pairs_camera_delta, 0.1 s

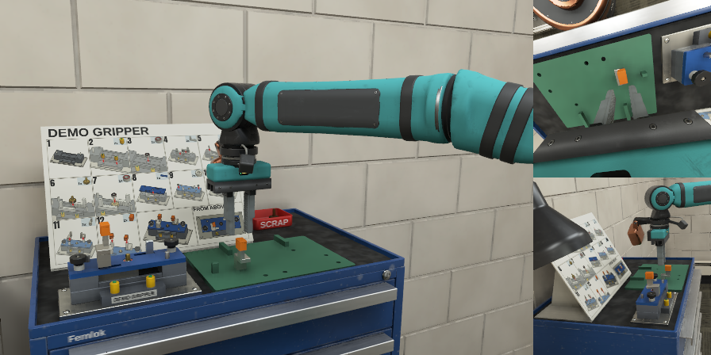R -52 93 851, 0 98 18, -90 7 -42, 25. Camera 323, 1 -98 -18

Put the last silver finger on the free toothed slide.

position x=+0 y=+4 z=+0
